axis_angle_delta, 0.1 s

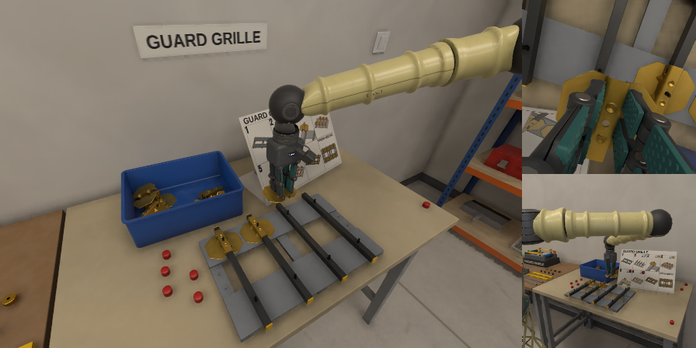R 513 -580 139, -1 0 -100, 59 81 0, 20. Base. Camera 374 -73 555, 30 -75 -58, -92 -38 1

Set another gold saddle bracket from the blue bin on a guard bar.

position: -2.5 0.2 -3.0; rotation: -0.01 -0.21 -0.98 1.2; gripper: 0.0
base: 0.0 0.0 0.0
